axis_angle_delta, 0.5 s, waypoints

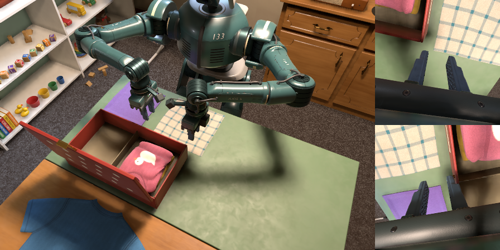R 428 -93 134, 0 6 -100, 100 -7 -1, 32. L 446 95 131, 0 -4 -100, -100 7 0, 32. Base. Camera 996 314 946, -56 -25 -79, -39 92 -1

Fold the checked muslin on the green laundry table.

right position: -3.7 0.1 -2.0; rotation: -1.00 0.09 -0.01 3.7
left position: -3.1 3.6 -2.0; rotation: 0.99 0.13 0.00 2.6
